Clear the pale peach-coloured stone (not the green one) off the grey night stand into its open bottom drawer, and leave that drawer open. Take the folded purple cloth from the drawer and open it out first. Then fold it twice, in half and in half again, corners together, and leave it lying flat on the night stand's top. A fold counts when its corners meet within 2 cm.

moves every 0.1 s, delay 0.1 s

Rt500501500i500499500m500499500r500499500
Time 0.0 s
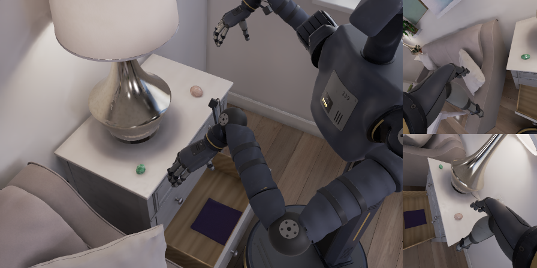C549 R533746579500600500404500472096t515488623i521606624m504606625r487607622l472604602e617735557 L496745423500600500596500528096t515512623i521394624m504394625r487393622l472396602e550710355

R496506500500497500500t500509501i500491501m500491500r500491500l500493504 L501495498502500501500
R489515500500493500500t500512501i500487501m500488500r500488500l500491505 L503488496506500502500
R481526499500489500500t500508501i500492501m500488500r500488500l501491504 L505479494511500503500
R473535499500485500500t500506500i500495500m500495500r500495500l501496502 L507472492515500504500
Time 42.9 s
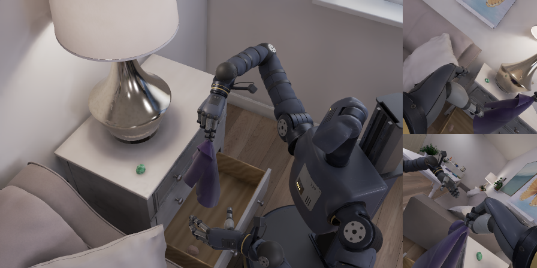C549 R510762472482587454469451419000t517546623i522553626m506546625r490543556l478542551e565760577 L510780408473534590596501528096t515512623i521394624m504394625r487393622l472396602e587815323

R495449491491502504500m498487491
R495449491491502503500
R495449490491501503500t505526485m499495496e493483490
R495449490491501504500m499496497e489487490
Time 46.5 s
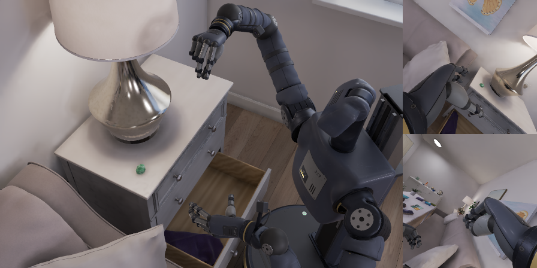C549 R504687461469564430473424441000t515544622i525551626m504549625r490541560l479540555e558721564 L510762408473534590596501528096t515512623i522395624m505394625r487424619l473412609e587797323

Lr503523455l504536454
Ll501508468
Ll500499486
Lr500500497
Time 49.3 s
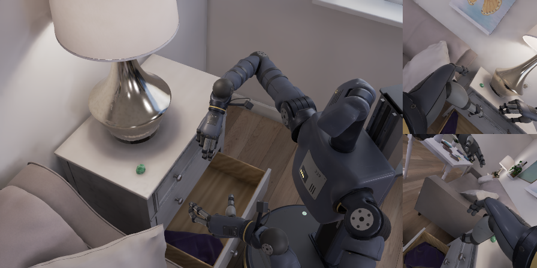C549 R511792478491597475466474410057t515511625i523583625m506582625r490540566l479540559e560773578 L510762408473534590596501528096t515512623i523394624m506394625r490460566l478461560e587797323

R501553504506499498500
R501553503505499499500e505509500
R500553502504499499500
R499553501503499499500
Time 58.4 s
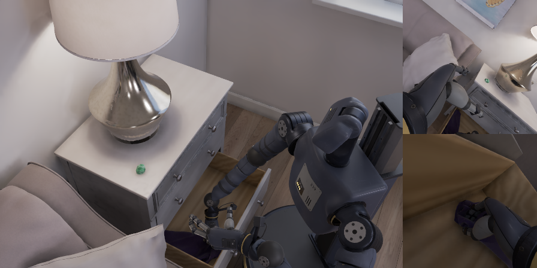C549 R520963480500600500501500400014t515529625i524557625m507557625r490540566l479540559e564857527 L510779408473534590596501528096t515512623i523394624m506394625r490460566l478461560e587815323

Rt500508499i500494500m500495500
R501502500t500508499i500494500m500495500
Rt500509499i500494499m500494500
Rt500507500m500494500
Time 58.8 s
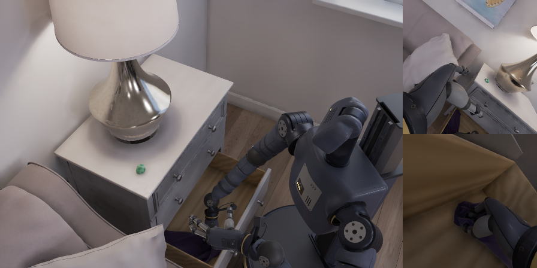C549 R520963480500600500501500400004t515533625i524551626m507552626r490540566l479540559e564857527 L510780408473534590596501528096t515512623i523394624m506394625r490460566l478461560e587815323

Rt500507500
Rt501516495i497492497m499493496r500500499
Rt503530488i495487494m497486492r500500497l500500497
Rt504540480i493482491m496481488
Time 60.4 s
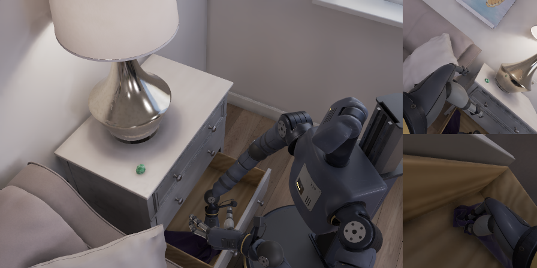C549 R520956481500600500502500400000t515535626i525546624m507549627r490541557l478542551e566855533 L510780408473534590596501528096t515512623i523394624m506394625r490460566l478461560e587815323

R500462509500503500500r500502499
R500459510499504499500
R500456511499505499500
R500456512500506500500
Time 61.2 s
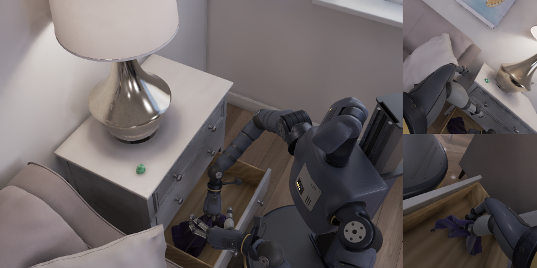C549 R520922490500600501489501401000t514535625i524547625m506550627r490543556l478542551e571837560 L510779408473534590596501528096t515512623i523394624m506394625r490460566l478461560e587815323

hold
hold
hold
hold
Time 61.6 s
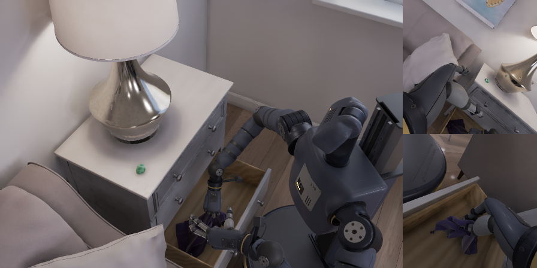C549 R520919491500600500488500401000t514535625i524547625m506550627r490543556l478542551e571834563 L510780408473534590596501528096t515512623i523394624m506394625r490460566l478461560e587815323

hold
hold
hold
hold
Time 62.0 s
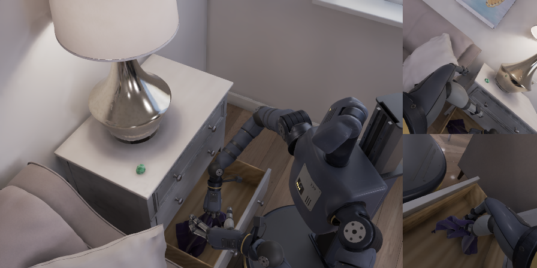C549 R520919491500600500488500401000t514535625i524547625m506550627r490543556l478542551e571834563 L510780408473534590596501528096t515512623i523394624m506394625r490460566l478461560e587815323

hold
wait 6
R499489499500501500500
R498477498500502500500
R498468497500502500500
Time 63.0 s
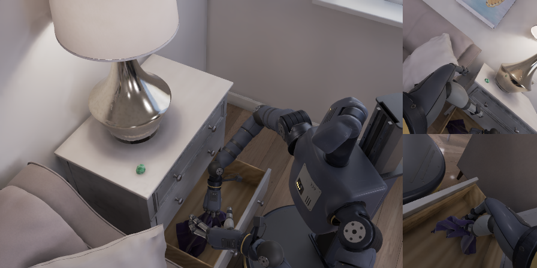C549 R520916491500600500487501401000t514535625i524547625m506550627r490543556l478542551e571834563 L510780408473534590596501528096t515512623i523394624m506394625r490460566l478461560e587815323

R498463496500503500500
R497461495499503500500
R496461494499502500500
R496460495500503500500
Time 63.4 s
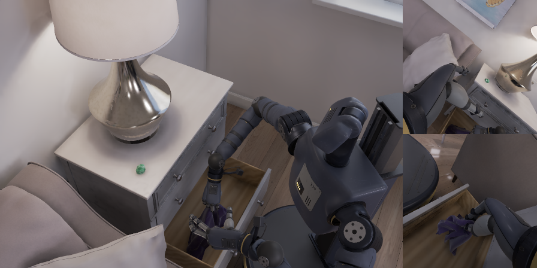C549 R519900489500600500483500401000t514535625i524547625m506550626r490543556l478542551e569826568 L510780408473534590596501528096t515512623i523394624m506394625r490460566l478461560e587815323

R497460495500503500500
R497460495500503500500
R497460495500503500500
R497462495500502500500
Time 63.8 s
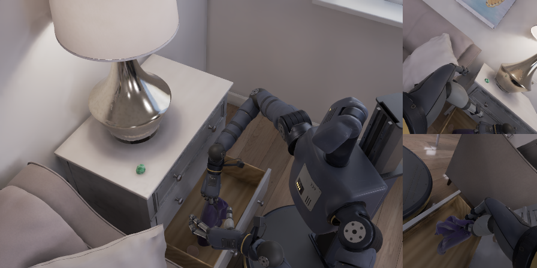C549 R517882486499600500479500402000t514535625i524547625m506549626r490543556l478542551e566817572 L510780408473534590596501528096t515512623i523394624m506394625r490460566l478461560e587815323

R497464496500502500500
R497471497
R498480497500501499500
R499490498
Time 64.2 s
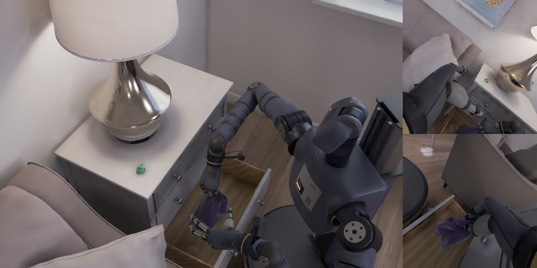C549 R516868485499600500476500403000t514535625i524547625m506549626r490543556l478542551e563810574 L510780408473534590596501528096t515512623i523394624m506394625r490460566l478461560e587815323

R500497500
hold
hold
hold
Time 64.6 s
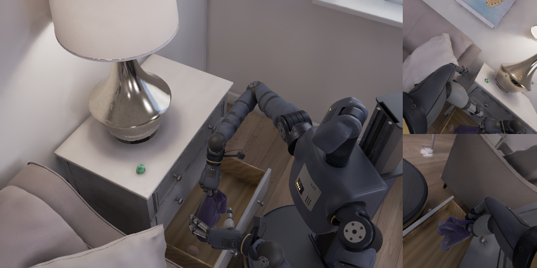C549 R516866485500600500476500403000t514535625i524547625m506549626r490543556l478542551e562809574 L510780408473534590596501528096t515512623i523394624m506394625r490460566l478461560e587815323

hold
hold
hold
hold
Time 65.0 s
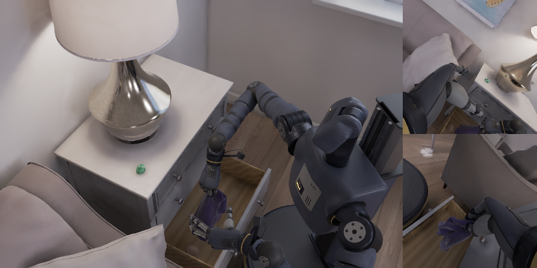C549 R516866485500600500476500403000t514536625i524547624m506549626r490543556l478542551e562809574 L510780408473534590596501528096t515512623i523394624m506394625r490460566l478461560e587815323

hold
hold
hold
hold
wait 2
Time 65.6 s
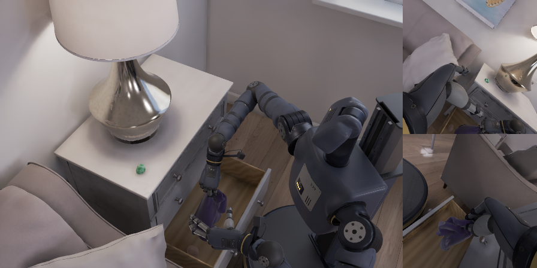C549 R516866485500600500476500403000t514536625i524547624m506549626r490543556l478542551e562809574 L510780408473534590596501528096t515512623i523394624m506394625r490460566l478461560e587815323

hold
hold
hold
hold
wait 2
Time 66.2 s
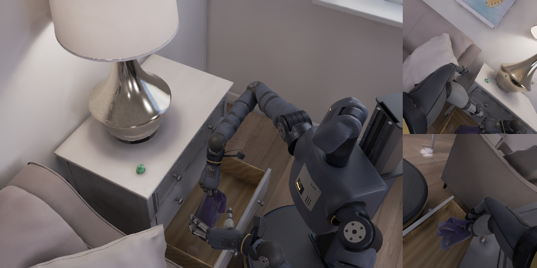C549 R516866485500600500476500403000t513536625i524546624m506549626r490543556l478542551e562809574 L510780408473534590596501528096t515512623i523394624m506394625r490460566l478461560e587815323

hold
hold
hold
hold
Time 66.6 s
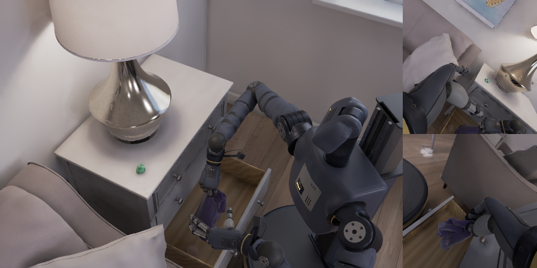C549 R516866485500600500476500403000t513536625i524546624m506549626r490543556l478542551e562809574 L510780408473534590596501528096t515512623i523394624m506394625r490460566l478461560e587815323

hold
hold
hold
hold
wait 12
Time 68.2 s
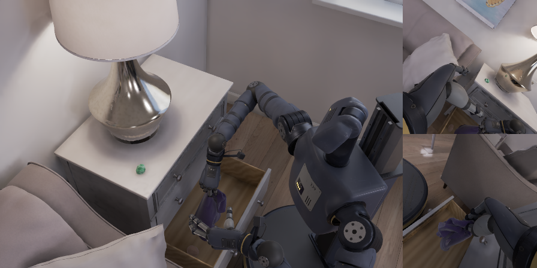C549 R516866485500600500476500403000t513536625i524546624m506549626r490543556l478542551e562809574 L510780408473534590596501528096t515512623i523394624m506394625r490460566l478461560e587815323

hold
hold
hold
hold
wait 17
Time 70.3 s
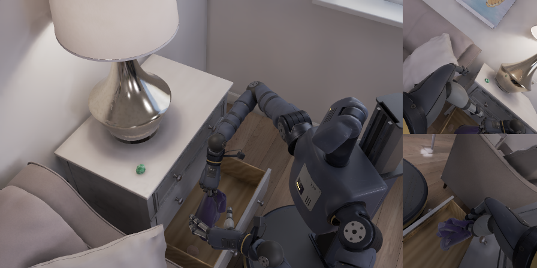C549 R516866485500600500476500403000t514536625i524546624m506549626r490543556l478542551e562809574 L510780408473534590596501528096t515512623i523394624m506394625r490460566l478461560e587815323

hold
hold
hold
hold
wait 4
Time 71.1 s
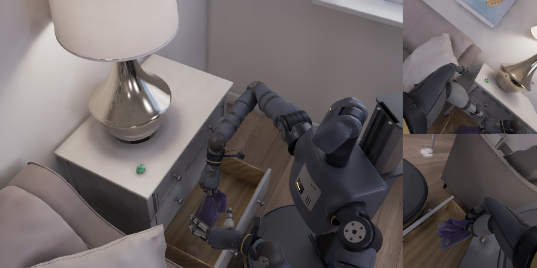C549 R516866485500600500476500403000t514536625i524546624m506549626r490543556l478542551e562809574 L510780408473534590596501528096t515512623i523394624m506394625r490460566l478461560e587815323

hold
hold
hold
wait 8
R499487498498501501500
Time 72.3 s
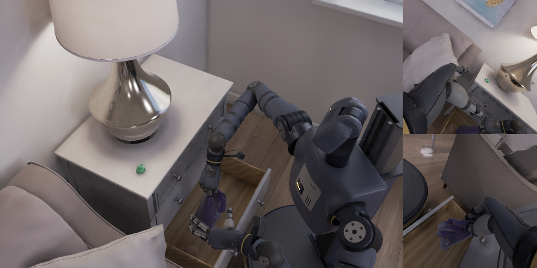C549 R516866485500600500476500403000t514536625i524546624m506549626r490543556l478542551e562809574 L510780408473534590596501528096t515512623i523394624m506394625r490460566l478461560e587815323

R499473497497501501500
R499461496497501501500
R499452495496502501500
R499447494496502501500
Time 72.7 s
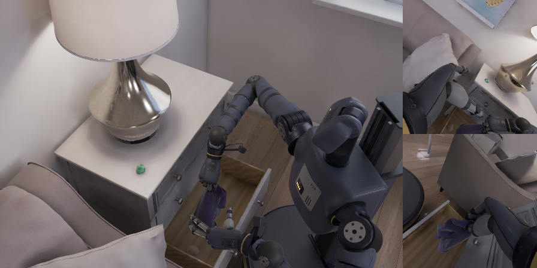C549 R515853483498600496474496404000t514536625i524546624m506549626r490543556l478542551e561803576 L510780408473534590596501528096t515512623i523394624m506394625r490460566l478461560e587815323

R498446493495502501500
R498446493495502501500e498491501
R498446494495502501500e496515496
R498446494495502501500e492507497
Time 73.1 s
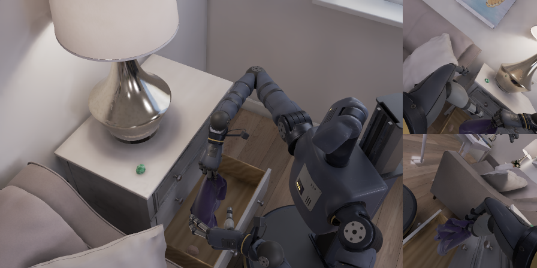C549 R514829480496599489471488405000t514536625i524546624m506549626r490543556l478542551e559792578 L510780408473534590596501528096t515512623i523394624m506394625r490460566l478461560e587815323

R498446494495502501500e486498494
R498446494495502501500e483503493
R498446494494501502500
R497446493493501502500
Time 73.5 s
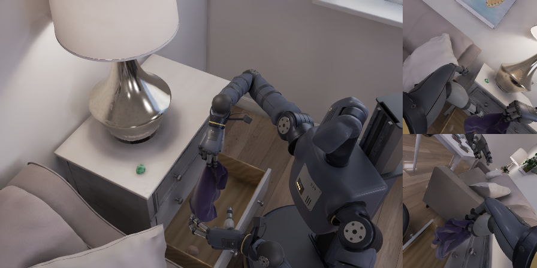C549 R513804477493598481469480407000t514536625i524546624m506549626r490543556l478542551e554794575 L510780408473534590596501528096t515512623i523394624m506394625r490460566l478461560e587815323

R496446492493502502500
R496446493493502503500
R497446493493502503500
R497446493492502503500
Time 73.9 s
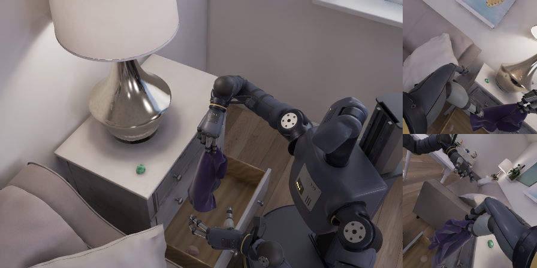C549 R512780473489595471467469411000t514536625i524546624m506549626r490543556l478542551e540796567 L510780408473534590596501528096t515512623i523394624m506394625r490460566l478461560e587815323

R496446492491501503500
R496446492491501503500
R496446492492502504500
R496447492492502504500
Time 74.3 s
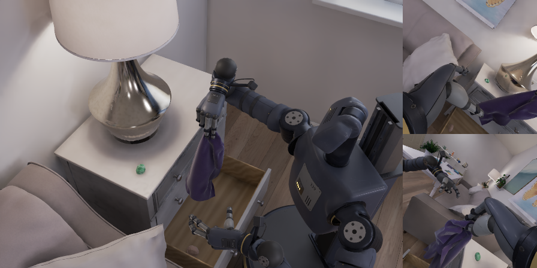C549 R510756470484590460467457416000t514536625i524546624m506549626r490543556l478542551e528789557 L510780408473534590596501528096t515512623i523394624m506394625r490460566l478461560e587815323

R496447493491502503500
R496447493491502503500
R496447493491501504500
R497449492492501504500
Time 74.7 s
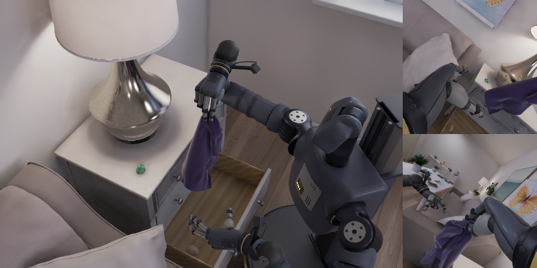C549 R508732466479584449467445423000t514536625i524546624m506549626r490543556l478542551e519777547 L510780408473534590596501528096t515512623i523394624m506394625r490460566l478461560e587815323

R497453493492502503500
R498464495493502503500
R498476497496501502500
R499488498498500501500
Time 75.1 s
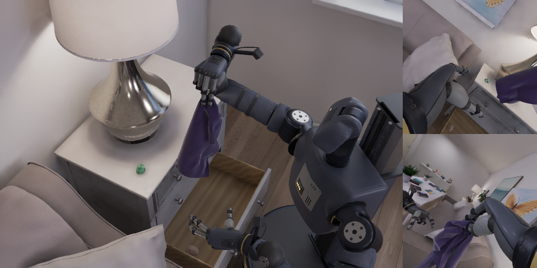C549 R506714463474577442468436430000t514536625i524546624m506549626r490543556l478542551e516766539 L510780408473534590596501528096t515512623i523394624m506394625r490460566l478461560e587815323

hold
hold
hold
R500500501
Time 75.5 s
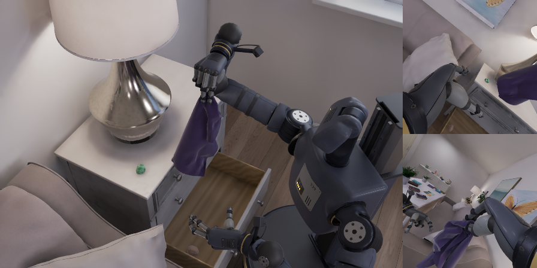C549 R506712462474576441469435430000t514536625i524546624m506549626r490543556l478542551e516764538 L510780408473534590596501528096t515512623i523394624m506394625r490460566l478461560e587815323

hold
hold
hold
hold
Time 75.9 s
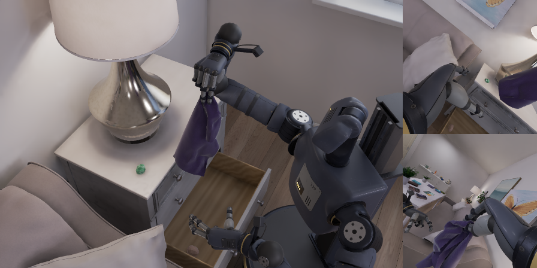C549 R506712463474576441469435430000t514536625i524546624m506549626r490543556l478542551e516764538 L510780408473534590596501528096t515512623i523394624m506394625r490460566l478461560e587815323

R500495500e501495502 L500495500e500495500
R500487500e501487502 L500487500e500487500
R501479500e500480500 L501479500e499480500
R501475500e500476498 L501475500e497477500
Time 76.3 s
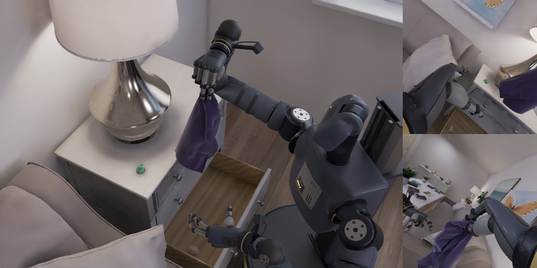C549 R506708463474576441469435430000t514536625i524546624m506549626r490543556l478542551e516761538 L510776408473534590596501528096t515512623i523394624m506394625r490460566l478461560e587812323

R500477500e500478498 L500477500e498479500
R500480500e500480499 L500480500e499480500
R500482500e500482500 L500482500e500482500
R500484500e500484501 L500484500e501483500
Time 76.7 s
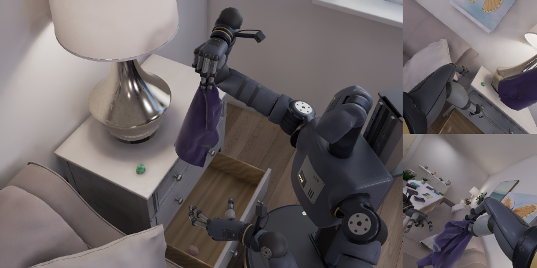C549 R506698463474576441469435430000t514536625i524546624m506549626r490543556l478542551e516751537 L510765408473534590596501528096t515512623i523394624m506394625r490460566l478461560e586803323

R500490500e500489503 L500490500e504487500
hold
hold
hold
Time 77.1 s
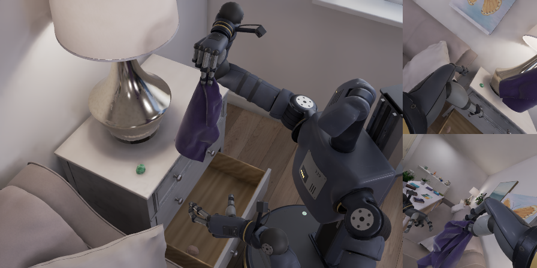C549 R506695463474576441469435430000t514536625i524546624m506549626r490543556l478542551e516747538 L510762408473534590596501528096t515512623i523394624m506394625r490460566l478461560e587797323

hold
hold
hold
hold
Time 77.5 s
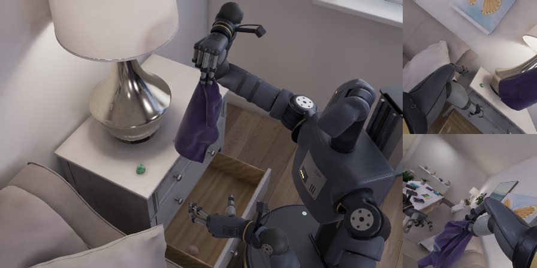C549 R506695463474576441469435430000t514536625i524546624m506549626r490543556l478542551e516747538 L510762408473534590596501528096t515512623i523394624m506394625r490460566l478461560e587797323

hold
hold
hold
hold
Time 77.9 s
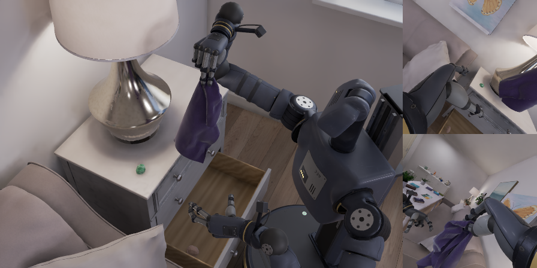C549 R506695463474576441469435430000t514536625i524546624m506549626r490543556l478542551e516747538 L510762408473534590596501528096t515512623i523394624m506394625r490460566l478461560e587797323

hold
hold
hold
hold
hold
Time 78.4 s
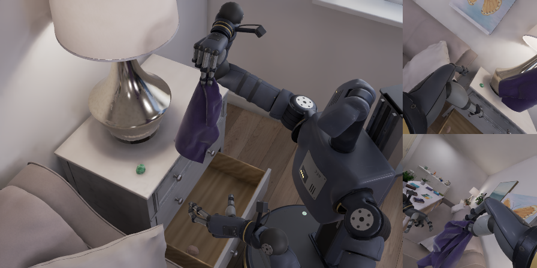C549 R506695463474576441469435430000t514536625i524546624m506549626r490543556l478542551e516747538 L510762408473534590596501528096t515512623i523394624m506394625r490460566l478461560e587797323

hold
hold
L500503503504500501500t500497501i500506501m500503500
L500508507508500502500t500489501i500515501m500512500
L499512510512499504500t500488501i501514501m500512500
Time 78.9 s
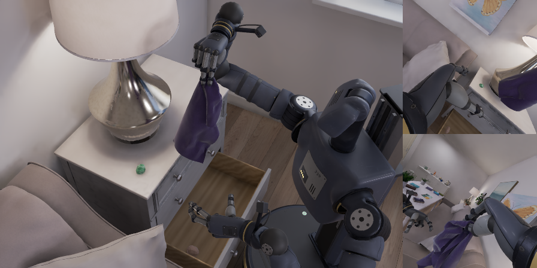C549 R506694463474576441469435430000t514536625i524546624m506549626r490543556l478542551e516747538 L510762409473532591596501528096t515512623i523396625m506394625r490460566l478461560e587799324

L499514512515499506500t500487500i501511500m500512500
L499515513517499506500t500490500i500504500m500505500
L499515514518499506500t500494500i500503500m500505500
L499516515518499506500i499500500m500501500
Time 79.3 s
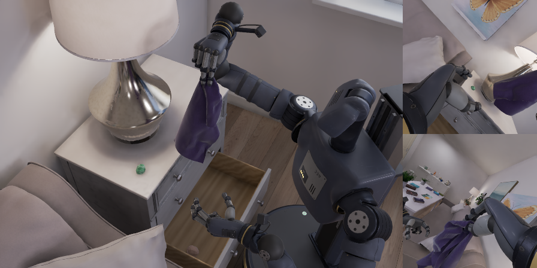C549 R506695463474576441469435430000t514536625i524546624m506549626r490543556l478542551e516747538 L509768414470510595596501530070t515496624i524412626m506409625r490460566l478461560e592813330

L498516515517499506500t500494500i500503500m500503500r500499499l500499499
L498516515517499505500t500499500i500501500m500503500r500499500
L498516515517498505500t500496500i500502500r500500499
L498516515517498506500t500502500i500499500r500500501
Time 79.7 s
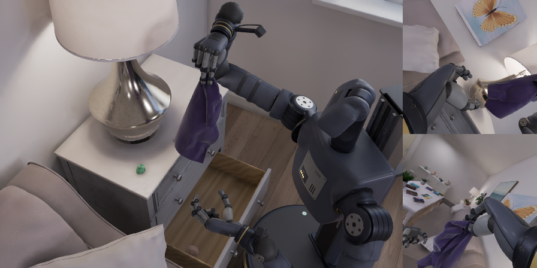C549 R506695463474576441469435430000t514536625i524546624m506549626r490543556l478542551e516747538 L508773420470482594595501531062t515490624i524414626m506412625r490460566l478461559e599831347

L498516515517499506500
L499516516518499506500
L498516516518499506500
L498516516517499506500t500501500
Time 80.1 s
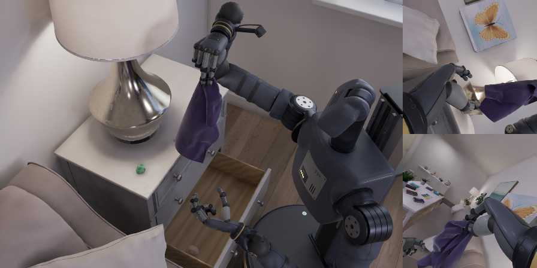C549 R506695463474576441469435430000t514536625i524546624m506549626r490543556l478542551e516747538 L508779427471455584594501534064t515492624i524413626m506413625r490460567l478460559e607842365

L498515515517499506500
L498514515516499505500r500500499
L498513514515499505500
L498510511512500504500
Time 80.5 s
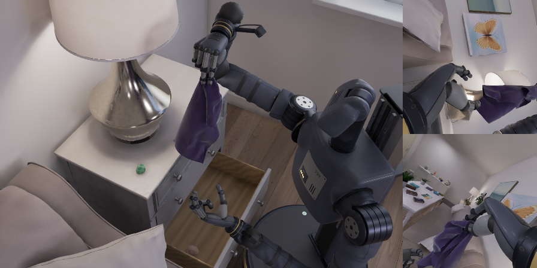C549 R506695463474576441469435430000t514536625i524546624m506549626r490543556l478542551e516747538 L507785433474433569593501535064t515493624i524413626m506413625r490460566l478460559e609846377

L499506507508500502500
L500503503
hold
L500500500
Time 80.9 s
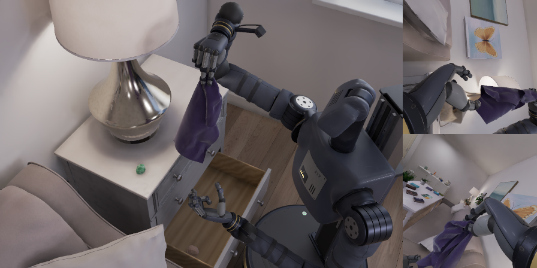C549 R506695463474576441469435430000t514536625i524546624m506549626r490543556l478542551e516747538 L507788436477423560593500536064t515493624i524413626m506413625r490460566l478460559e607846383

hold
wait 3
R500491500 L501498500499494504500t500496500i500503500m500504500
R500482500 L501496501497488508500t500490500i500511500m500511500
R501476500 L501493502495483511500t500492500i500503500m500504500
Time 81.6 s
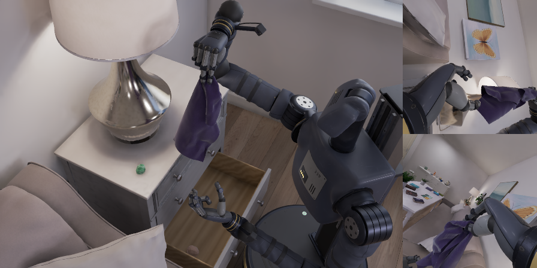C549 R506692463474576441469435430000t514536625i524546624m506549626r490543556l478542551e516745537 L507788436476423560591504542060t515491624i524415626m506416625r490460566l478460559e608847384

R501473499 L501492502494478513500t500499500i500501500m500502500
R500472499 L502492502493476515500t500499500i500502500m500502500e492499523
R500472500 L502491503493475515500t501487498i499510499m500509498r500500499l501500499e484497510
R500473500 L502490503493475515500t500498500i500503500m500503500r499500500l501500500e478495501
